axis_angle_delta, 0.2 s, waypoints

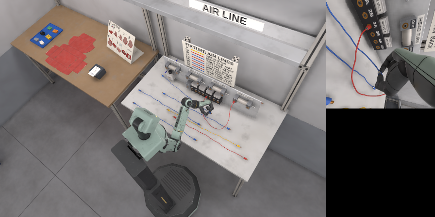R 624 47 104, 4 -64 -77, 100 5 1, 1, tips 22 41 129, 24 68 131, 8 54 76, -14 51 68. Base. Camera -129 -599 1925, 24 46 -86, 73 -67 -15

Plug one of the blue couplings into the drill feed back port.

position: -0.9 -1.6 2.2; rotation: -0.03 0.06 1.00 3.0; gripper: 0.0; thumb: 0.0 0.6 -0.2; index: 0.1 -0.6 -0.3; middle: 0.0 0.0 0.0; ring: 0.0 0.0 0.0
base: 0.0 0.0 0.0
